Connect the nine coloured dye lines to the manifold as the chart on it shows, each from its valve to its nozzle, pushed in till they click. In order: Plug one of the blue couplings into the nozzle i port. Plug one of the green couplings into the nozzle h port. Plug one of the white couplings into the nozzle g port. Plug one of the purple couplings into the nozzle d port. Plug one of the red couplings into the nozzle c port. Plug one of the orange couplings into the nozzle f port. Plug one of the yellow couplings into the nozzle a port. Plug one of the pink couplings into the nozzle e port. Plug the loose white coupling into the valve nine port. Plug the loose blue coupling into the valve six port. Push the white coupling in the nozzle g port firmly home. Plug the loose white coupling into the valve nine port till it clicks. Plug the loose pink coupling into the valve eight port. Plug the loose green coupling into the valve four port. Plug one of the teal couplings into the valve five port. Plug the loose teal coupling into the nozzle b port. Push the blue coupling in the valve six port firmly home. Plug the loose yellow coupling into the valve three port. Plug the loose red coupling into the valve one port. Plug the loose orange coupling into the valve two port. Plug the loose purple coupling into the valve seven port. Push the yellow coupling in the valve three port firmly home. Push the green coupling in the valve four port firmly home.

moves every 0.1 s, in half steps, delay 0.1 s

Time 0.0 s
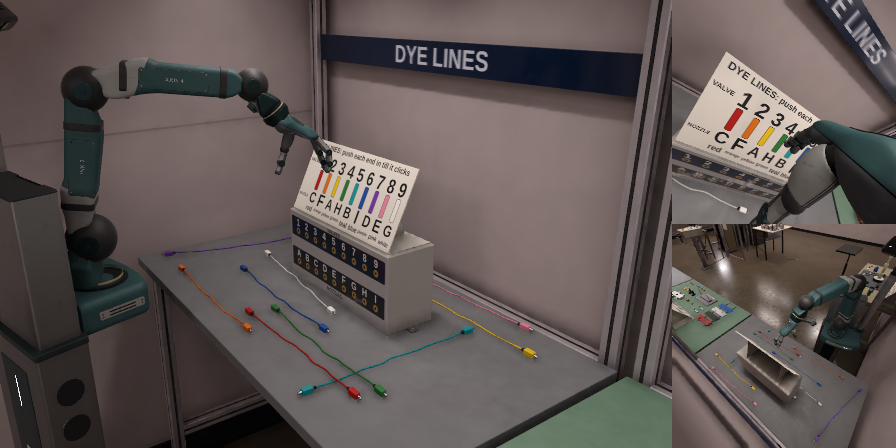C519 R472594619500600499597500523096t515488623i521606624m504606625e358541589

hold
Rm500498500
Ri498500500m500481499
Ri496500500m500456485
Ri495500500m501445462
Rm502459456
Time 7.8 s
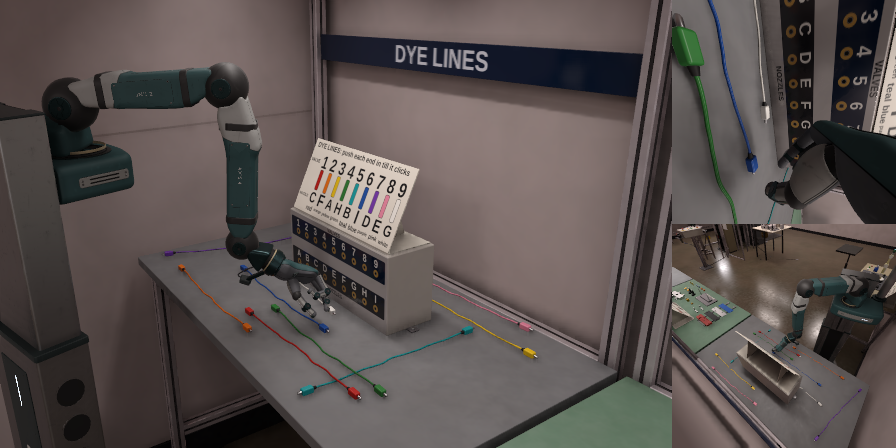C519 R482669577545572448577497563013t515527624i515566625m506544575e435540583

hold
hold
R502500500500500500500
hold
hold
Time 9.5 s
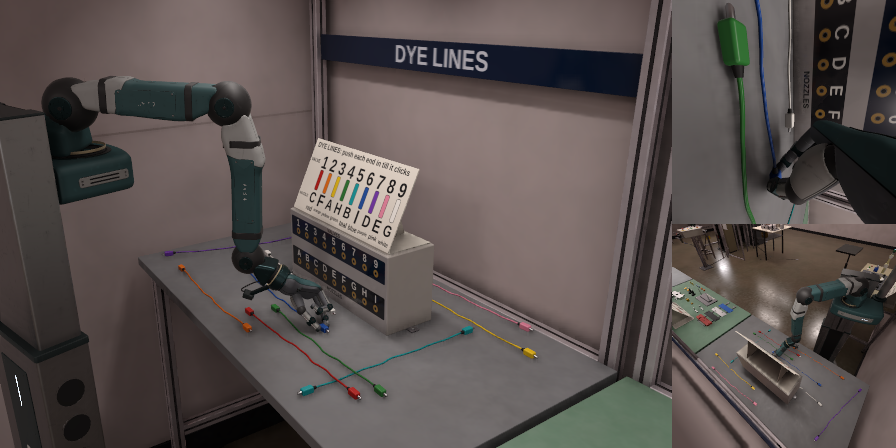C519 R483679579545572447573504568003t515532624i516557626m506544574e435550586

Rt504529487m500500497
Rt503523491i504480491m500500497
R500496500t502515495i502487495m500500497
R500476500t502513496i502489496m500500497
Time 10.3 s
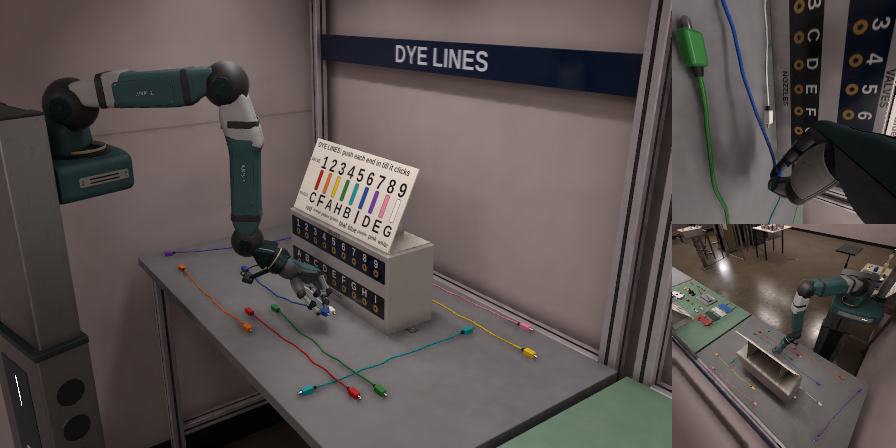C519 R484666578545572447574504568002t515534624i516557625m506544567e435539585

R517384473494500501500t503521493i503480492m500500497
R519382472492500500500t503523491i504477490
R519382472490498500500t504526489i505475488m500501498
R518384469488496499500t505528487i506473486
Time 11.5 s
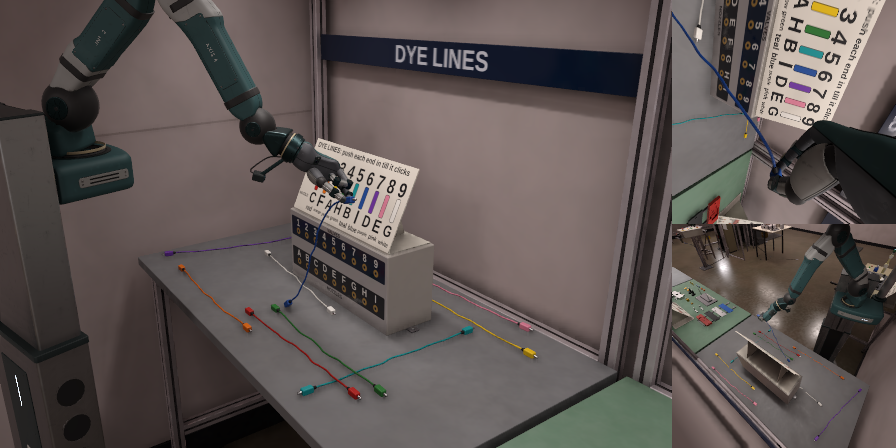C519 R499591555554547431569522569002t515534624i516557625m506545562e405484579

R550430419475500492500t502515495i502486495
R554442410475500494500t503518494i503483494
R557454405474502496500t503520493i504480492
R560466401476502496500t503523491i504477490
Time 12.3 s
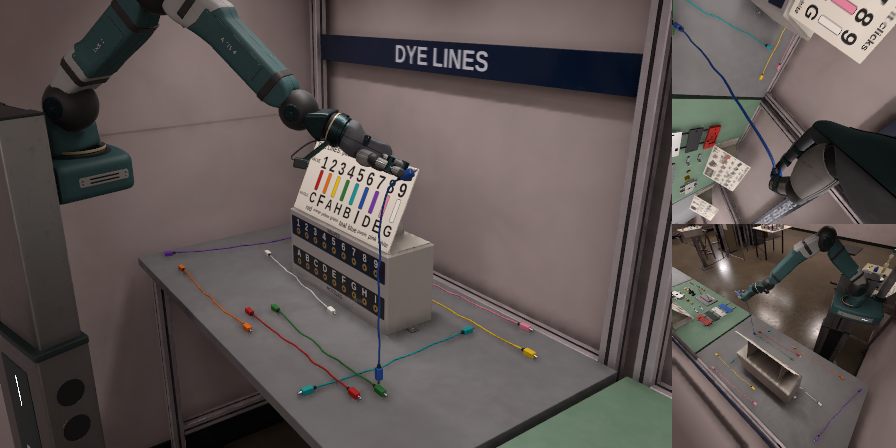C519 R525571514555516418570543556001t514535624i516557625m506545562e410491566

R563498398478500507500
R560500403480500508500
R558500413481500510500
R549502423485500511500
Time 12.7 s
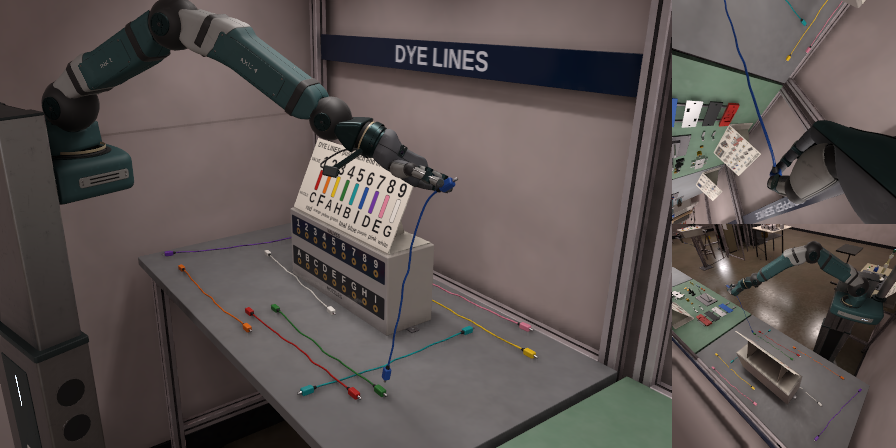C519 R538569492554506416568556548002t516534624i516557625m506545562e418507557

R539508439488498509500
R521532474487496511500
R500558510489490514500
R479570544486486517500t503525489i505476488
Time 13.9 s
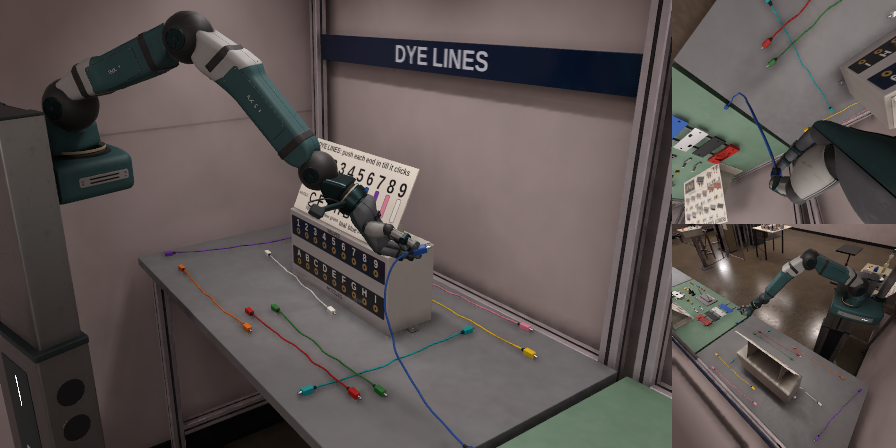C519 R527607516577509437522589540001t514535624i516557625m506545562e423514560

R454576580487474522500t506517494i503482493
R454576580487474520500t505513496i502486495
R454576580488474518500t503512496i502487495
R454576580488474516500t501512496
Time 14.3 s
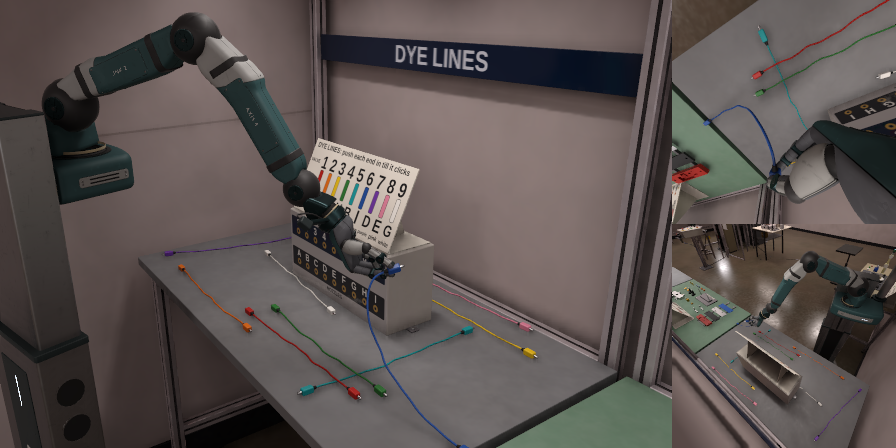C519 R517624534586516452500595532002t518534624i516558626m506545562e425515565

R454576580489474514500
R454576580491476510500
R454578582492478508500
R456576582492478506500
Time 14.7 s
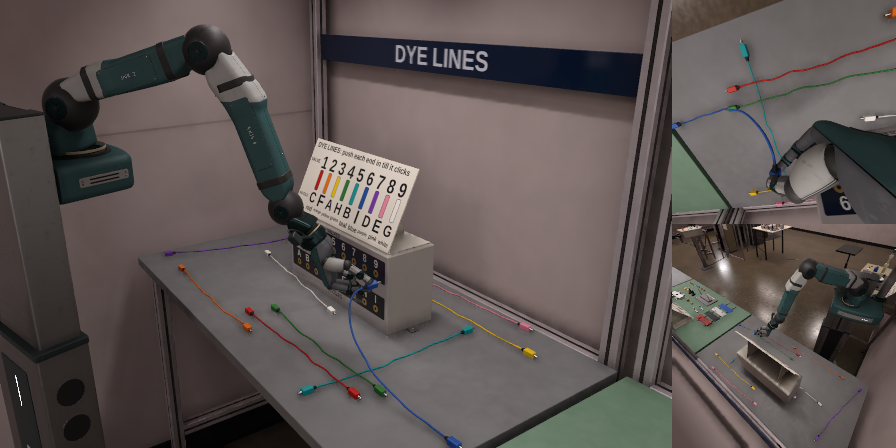C519 R507642551592521467486596523002t518534624i516558625m506545562e429520571

R458578581495480503500
R467580579496482501500
R479580571498482501500t499513496
R505564548
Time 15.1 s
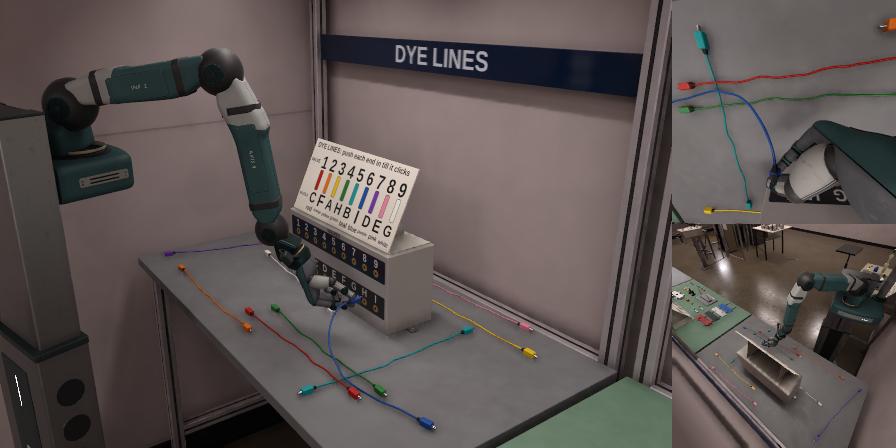C519 R499659569596522481481597516002t518534624i516558625m506545562e433532579

R526546522500496502500t500514495i502485494
R527528506500498502500t501517494i503483493
R520514501t502520493i504480492
R512504501t501519493i503482493
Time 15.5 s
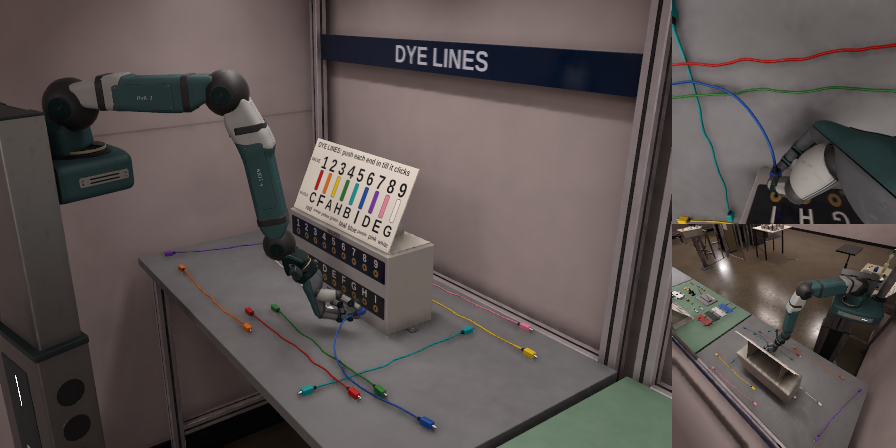C519 R504668573596523484480597515002t516534624i516557625m506545562e435543582

Rt501513496i500487495
R500500500t503512496
hold
Rt504513496
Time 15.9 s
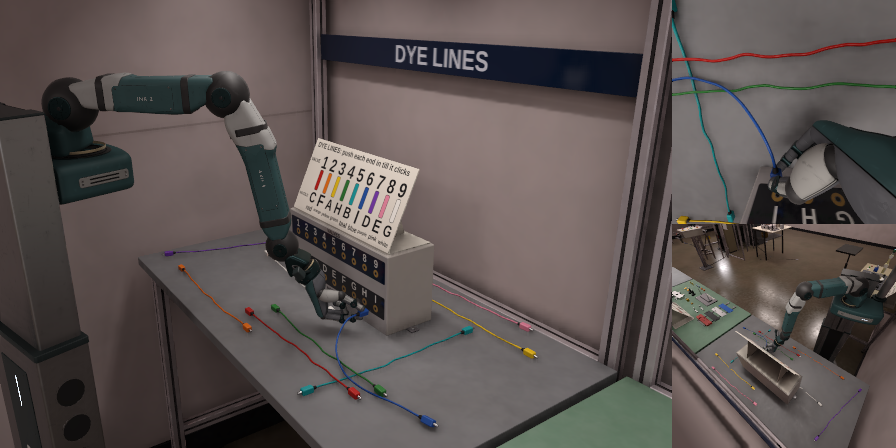C519 R505669573596523484480597515002t515534624i516558625m506545562e435544582

hold
hold
hold
R507500506506506499500
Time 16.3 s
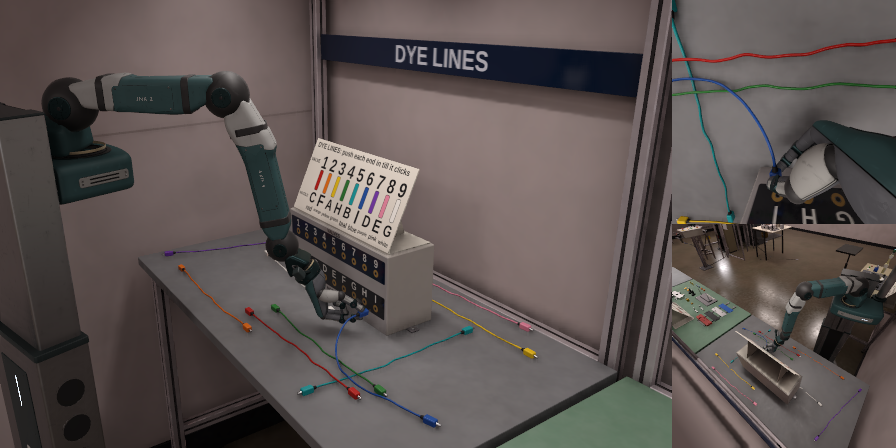C519 R505669573596523484480597515003t517534624i516557625m506545562e435544582

R514500511510510500500
R514500510506506499500
R513498507
R510498509
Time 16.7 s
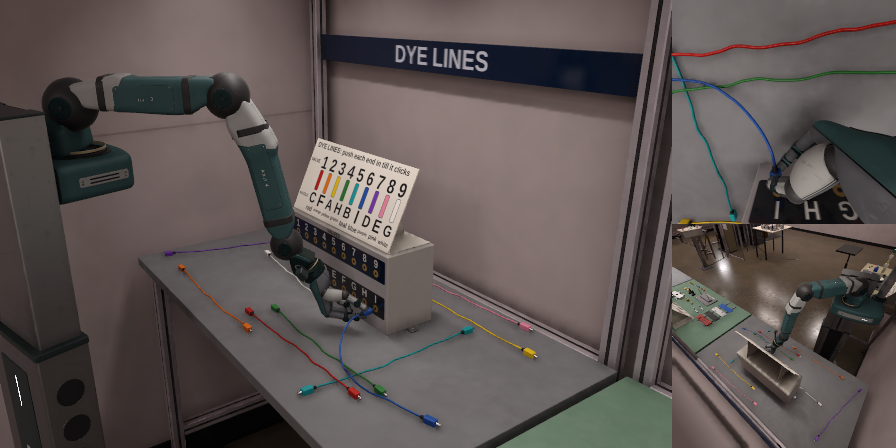C519 R507669575595523481481596521003t517534624i516557625m506545562e435545583

R510498509500498500500
R511500507
R513498505t500516494i502484494
R511496505t500519493i503482492
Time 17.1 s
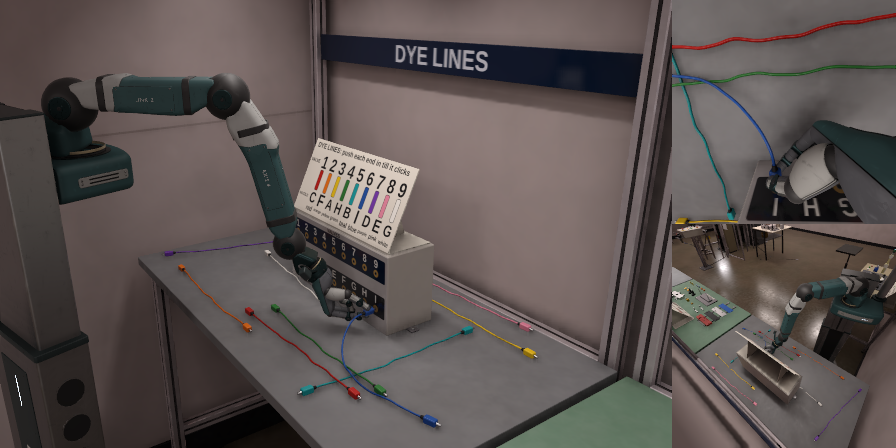C519 R508669576595524481480596521002t518534624i516557625m506545562e435545584

Rt500522492i504479491
Rt500524490i505476489
R510498502t500526489i505473487
Rt501527488i506472486
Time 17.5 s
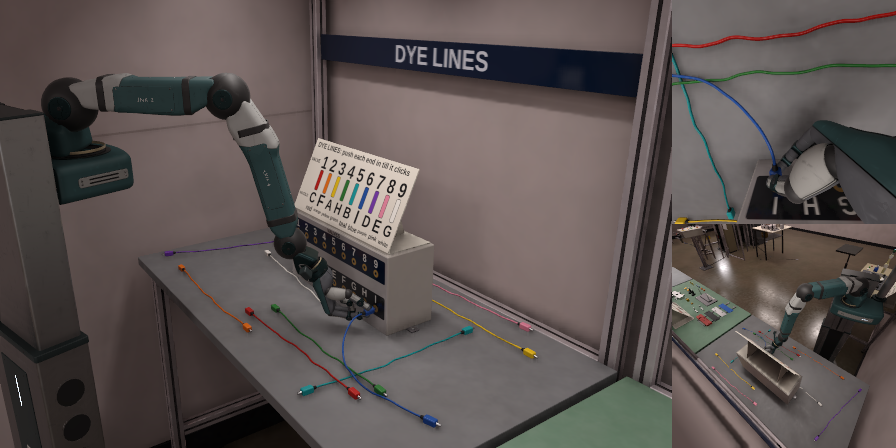C519 R509669576595524482480596521001t518535624i516557625m506545562e435545584

hold
Rt501531485i506468483
R506496501t501532484i507467482
R508496502
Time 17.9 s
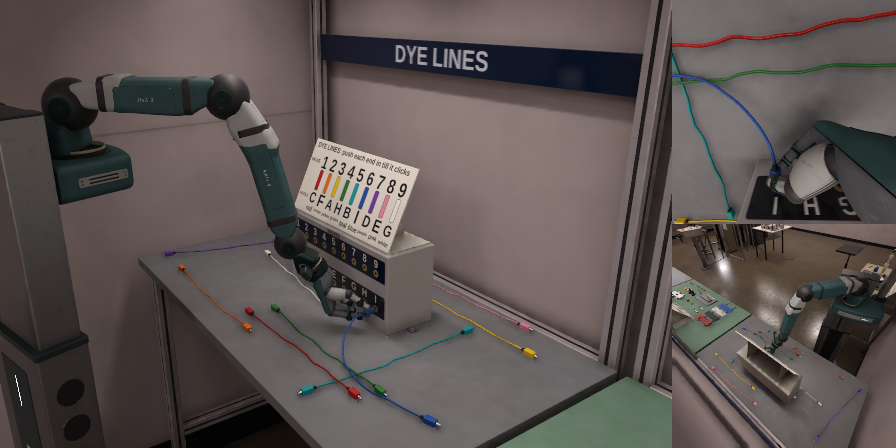C519 R509669576595524482480596521001t518535624i516557625m506545562e435545584

R513496505
R517496506
R521496507
R523494507499498498500
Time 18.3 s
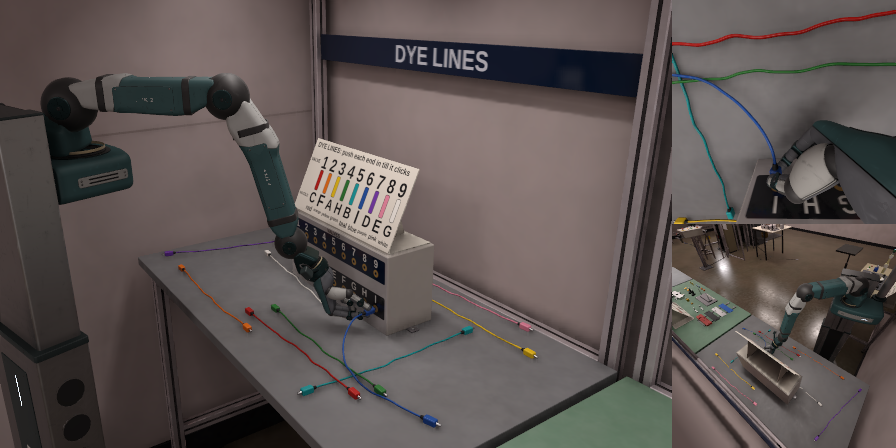C519 R509669576595524482480596521001t518536623i516558625m506545562e435545585

R523494507
R525494508
hold
hold
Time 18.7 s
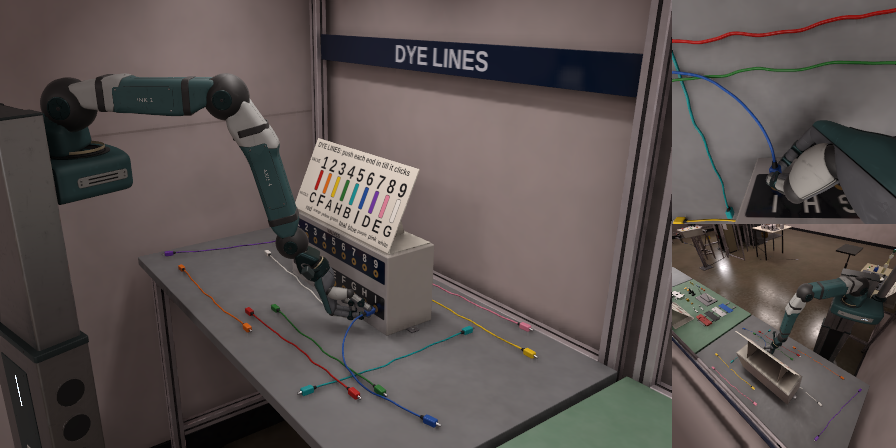C519 R510669577595524482480596521000t520537623i516558625m506545562e435546585

hold
hold
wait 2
R515494506
R510494502
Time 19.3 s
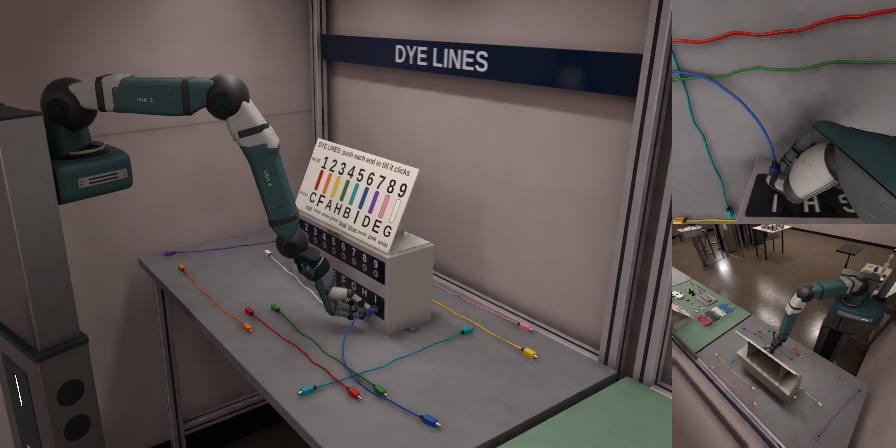C519 R510669577595524482480596521000t521537623i516558625m506545562e435546585

R504494499500500498500
R502494499
hold
R506496501
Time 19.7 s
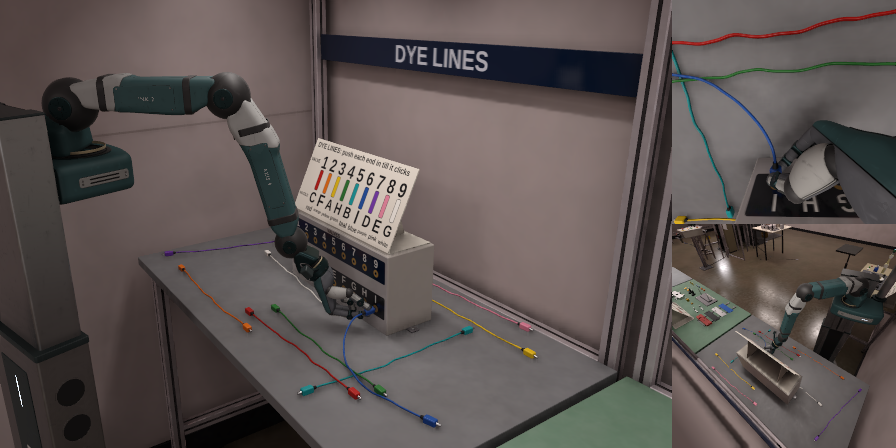C519 R509669577595524482480596521000t519537623i516559626m506545562e435545585

R508496502t501530485i507465481
R511496505
hold
hold
R508494500
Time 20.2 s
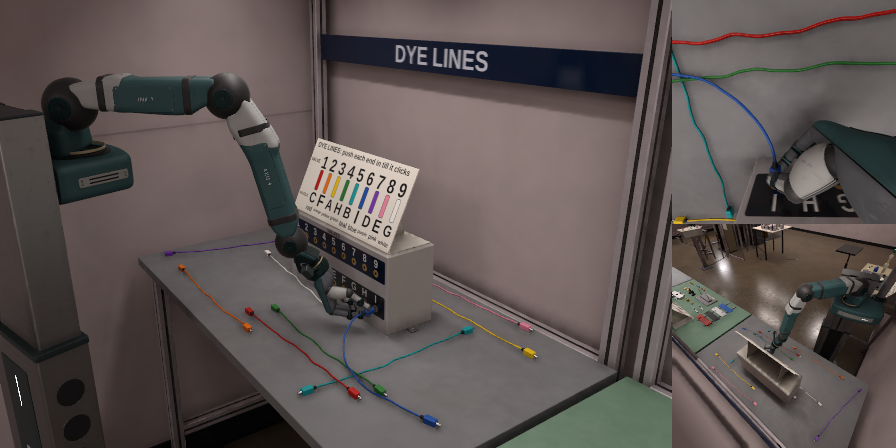C519 R509669577595524482480596521000t520537623i516559626m506545562e435545585

hold
R514494501
R518492504
R521492507
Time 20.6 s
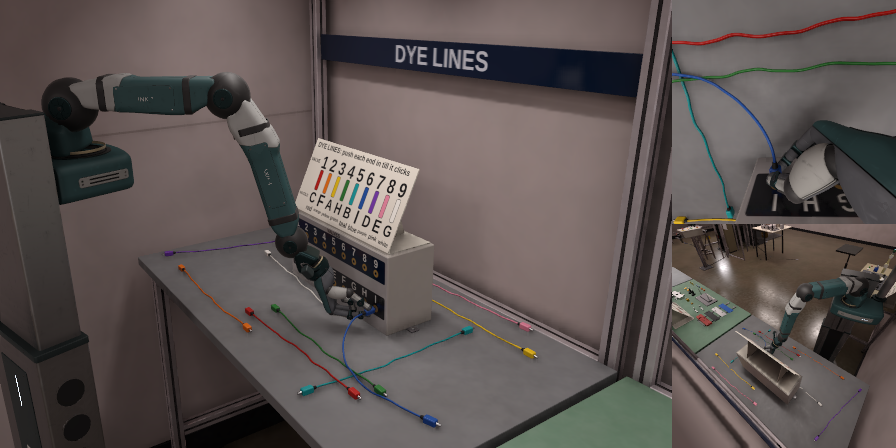C519 R509669577595524482479596521000t520537623i516559626m506545562e435545585

R523492507
R527492508
R529492509499498498500
hold
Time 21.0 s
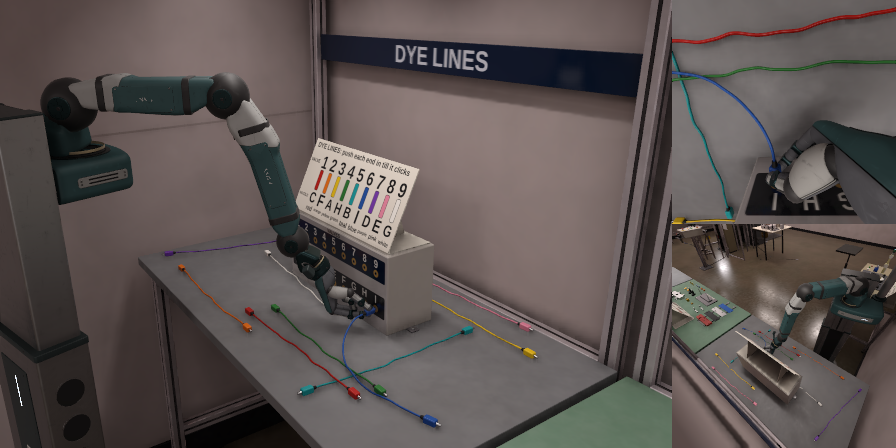C519 R510669577595525482479595521000t521537623i516559626m506545562e435545585

hold
hold
hold
hold
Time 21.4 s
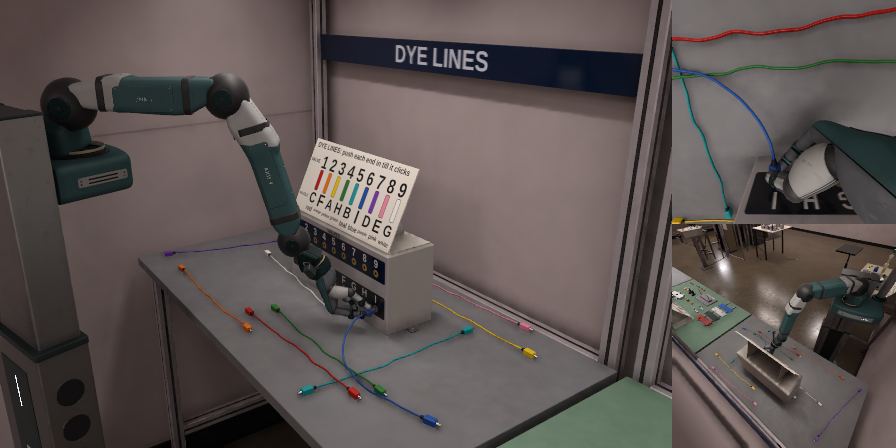C519 R510669577595526482478595521000t523538623i516559626m506545562e435545585

hold
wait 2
R514492501t498516494i503481492
R505492495499502496500t499500500i500499500
R505494495t500498500i500502500
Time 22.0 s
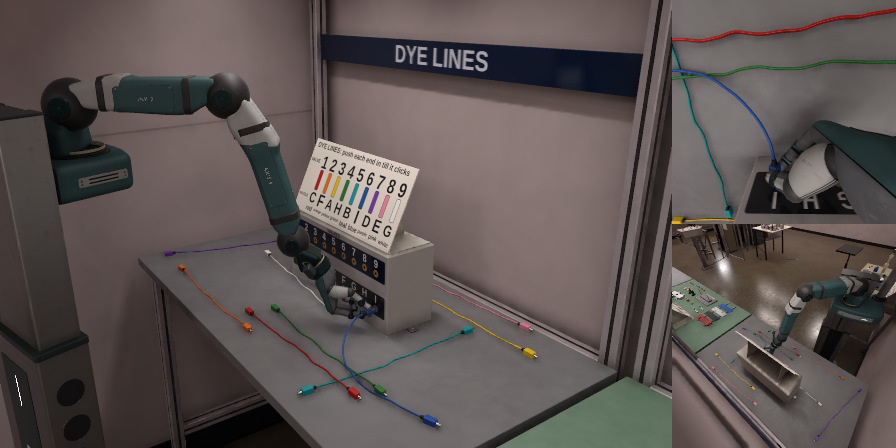C519 R510668577595525482479596521000t522538623i516560626m506545562e435545585

Rt501496500i500503500
R504496499500500498500t501496500i500502499
R502498499t500497500
Rt500499500i500501499
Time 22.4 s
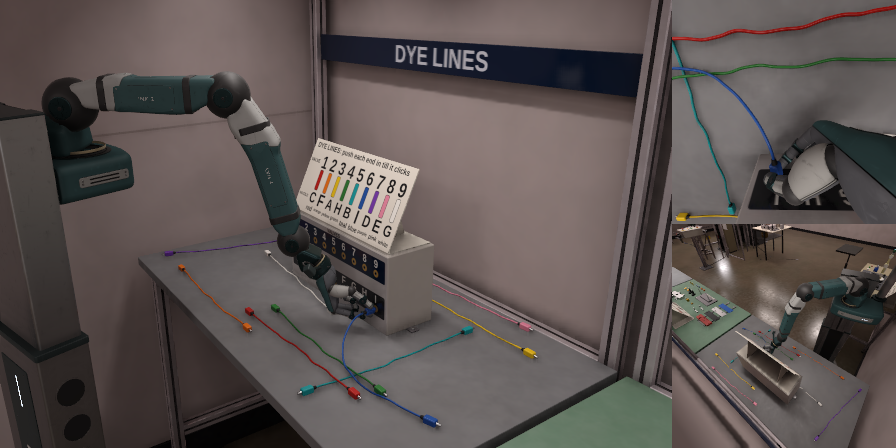C519 R511668577595524482480596521006t523534623i516564626m506545562e435545585

R499500498
R494504499496496493500
R491508496493492486500
R491510496492492484500
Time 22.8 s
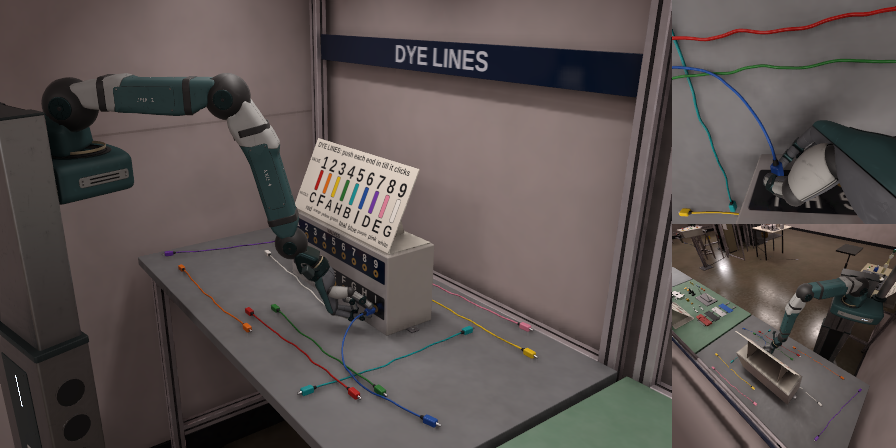C519 R510668576597520483483597519007t523533623i516565625m506545562e435545584

R491510496491492486500t496498501m500499505
R493506496494496490500t494497501i499500500m500499506
Rt494497501m500500506
Rt496498501m500501504
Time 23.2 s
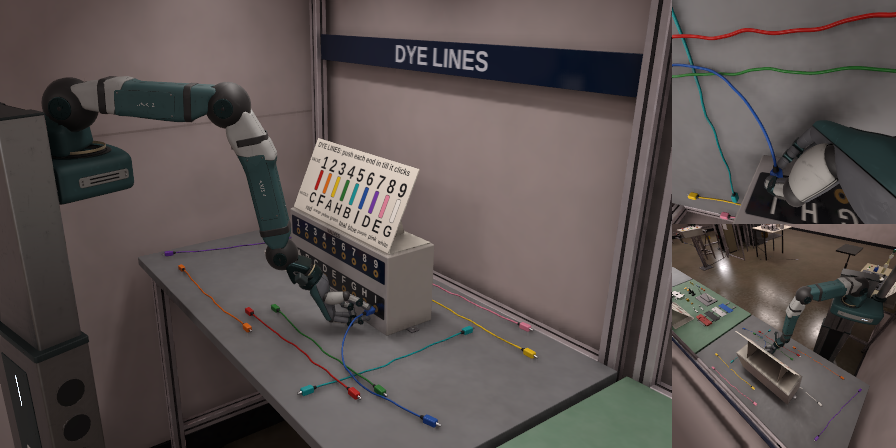C519 R509669575599510486491599513008t519531624i516565625m506544567e435550584

Rt497502501i500496500m500499506
Rt498503500
Rt499505500i500496500
Rt500505500i501496500
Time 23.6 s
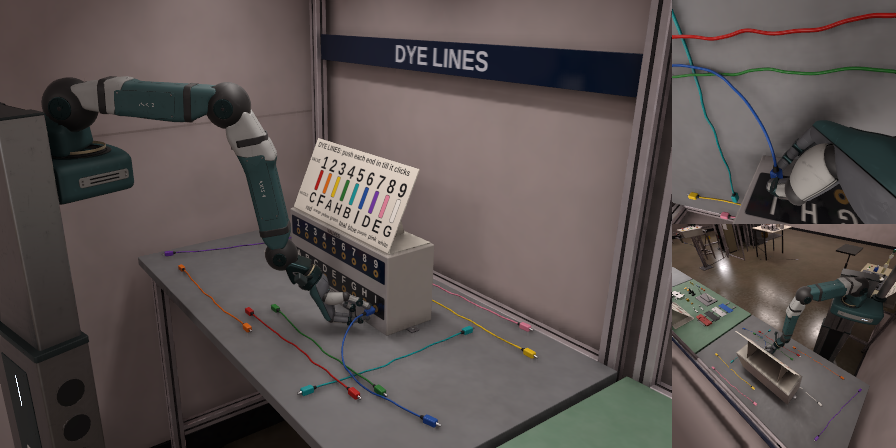C519 R509669575599510486491599513005t515532624i515562625m507543573e435550584

Rt500499500i500496500
Rt501505498i501494498
Rt502519493i503482493m500500498
Rt504532486i506472486m500500497
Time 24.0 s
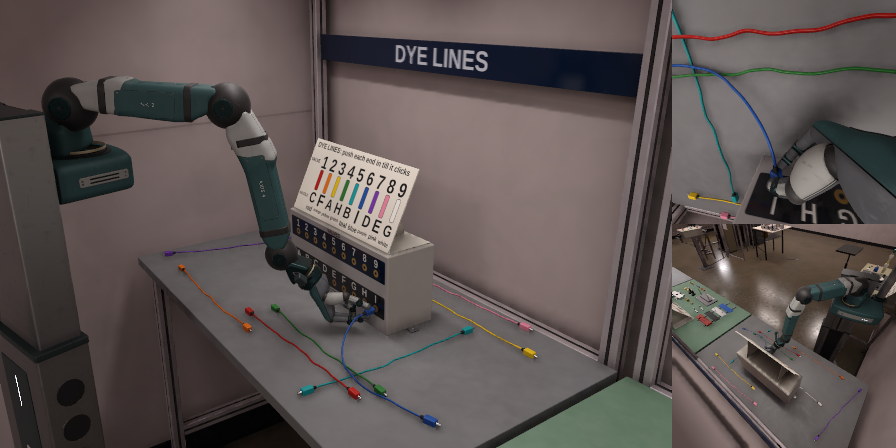C519 R509669575599510486491599513003t515533624i516559625m507543574e435550584

Rt504534484i506470484m500500497
Ri507469483m500500497
Rm500500497
Rm500500497
Rm500500497
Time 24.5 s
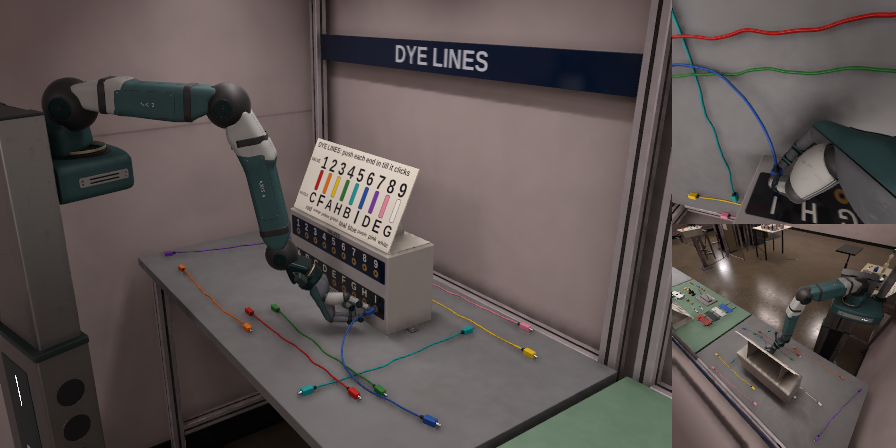C519 R509669575599510486491599513000t516536624i516558625m507544569e435550584

hold
Rm500500497
hold
Rm500500497
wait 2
R503498503m500501499
R505496503498498500500
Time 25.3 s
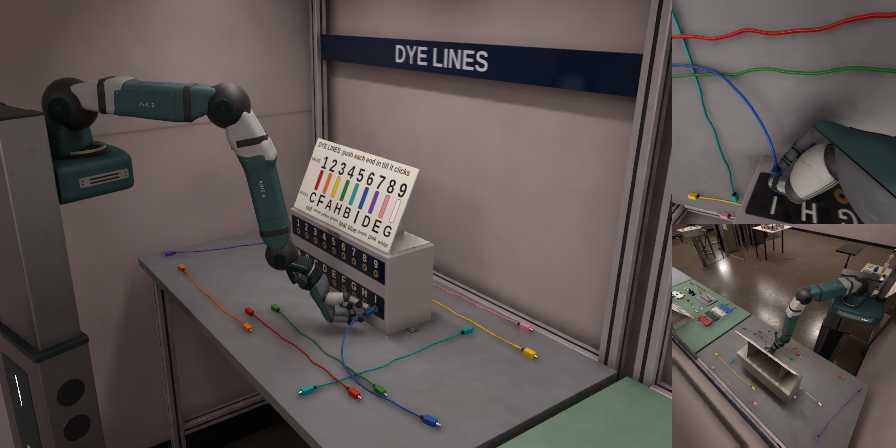C519 R509669575599510486491599513000t516536624i516559625m507544564e435550584

R509496506
R511496507
hold
R511496505
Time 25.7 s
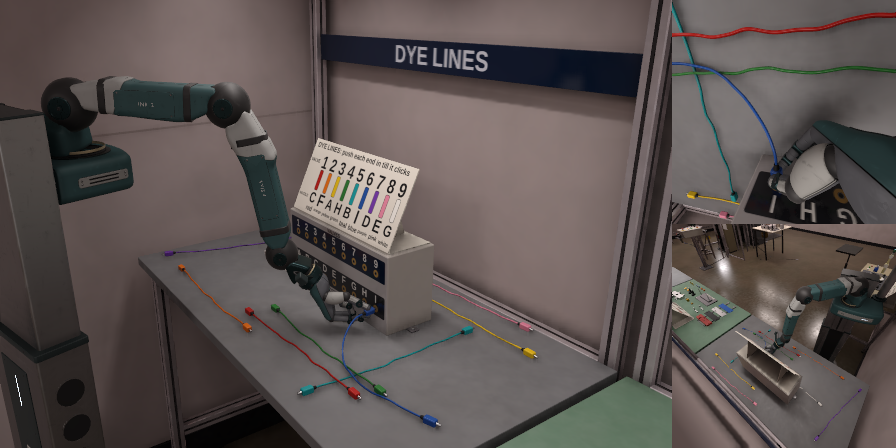C519 R509669576599511487491599512000t516536623i516559625m507545563e435550584

hold
R509496504500500498500
hold
hold
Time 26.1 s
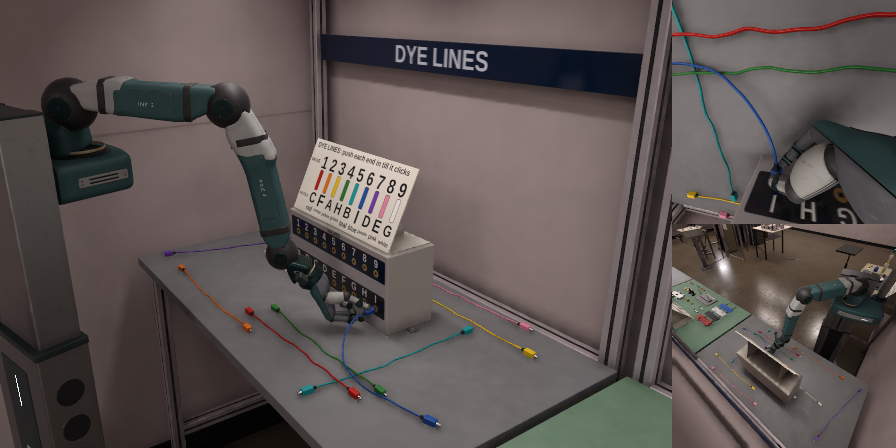C519 R509669576599511487491599513000t516536623i516559625m507545563e435550584

hold
R509494504
R513494505
R517494508
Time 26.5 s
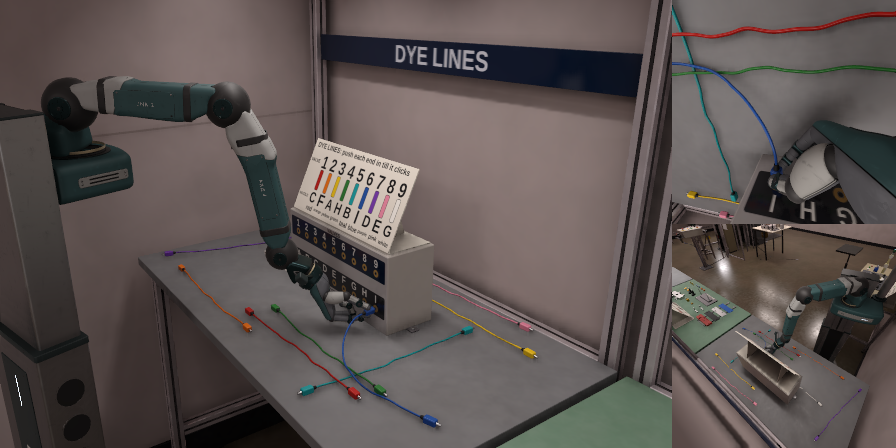C519 R509669576599511487491599513000t516537623i516559625m507545563e435550584

R520494509
R524494510499498498500
R526492512t501531485
R528492513500498498500t502532484
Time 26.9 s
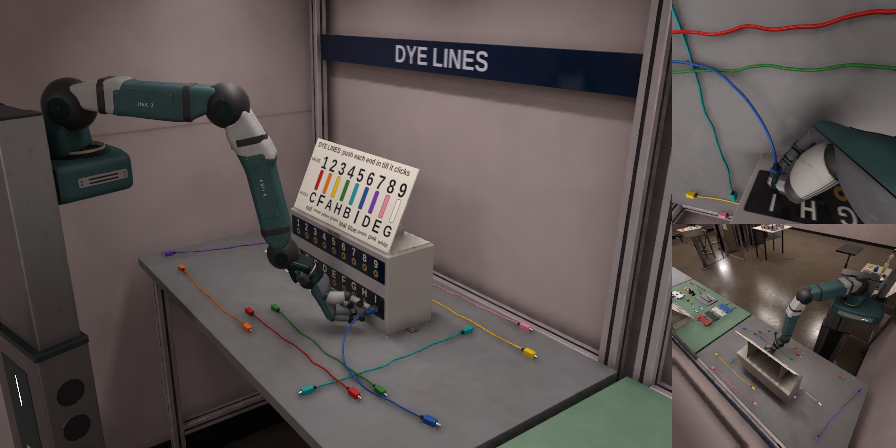C519 R510669576599511487491599513000t518537623i516559625m507545563e435550584

hold
hold
hold
R516496504t500517494i503483494
